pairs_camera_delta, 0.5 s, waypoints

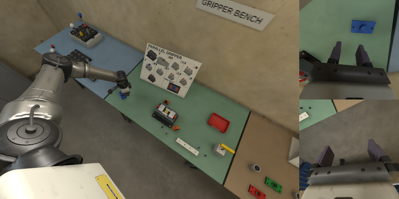R 469 445 375, 0 44 90, 71 64 -31, 94. L -177 -55 916, 0 44 90, -34 -85 41, 42. Base. Head 45 64. Camera 898, 0 -44 -90

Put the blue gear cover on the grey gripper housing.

R: position x=+0 y=+0 z=+0 rotation rx=-0.1 ry=+0.0 rz=+0.0 | L: position x=-47 y=-19 z=+23 rotation rx=+0.2 ry=-2.9 rz=-6.4 | base forward=+0 left=+0 turn_left=+0.0
